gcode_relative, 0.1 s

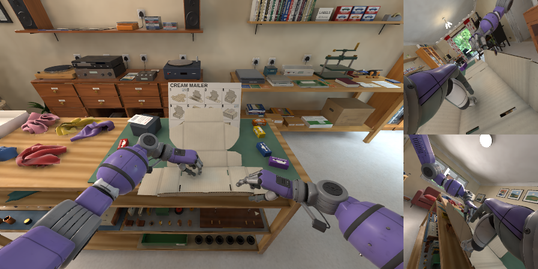R 440 -148 905, 21 64 -74, 35 66 67, 34, tips 15 13 124, 15 80 125, 6 44 74, -10 40 66. L 543 22 869, 2 -38 -92, -3 92 -38, 0, tips 15 -36 124, 16 -58 125, 6 -44 74, -10 -40 66. Base. Head 0 38. Camera 153 0 1371, 79 0 -62, 0 -100 0

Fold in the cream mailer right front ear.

T1 G91 G1 X14.7 Y2.4 Z2.3 A-0.5 B0.0 C2.0 S34.2
T2 G91 G1 X0.0 Y0.0 Z0.0 A0.0 B0.0 C0.0 S21.9
